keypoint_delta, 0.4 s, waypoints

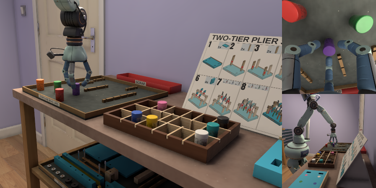R -250 228 971, 0 100 0, 1 0 100, 46, tips 0 -31 147, 27 16 147, -27 15 147. Base. Camera 280, 1 26 97, 100 -4 0

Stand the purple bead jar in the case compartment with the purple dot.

R500500500500500513500499487t500506500i494496500m506496500
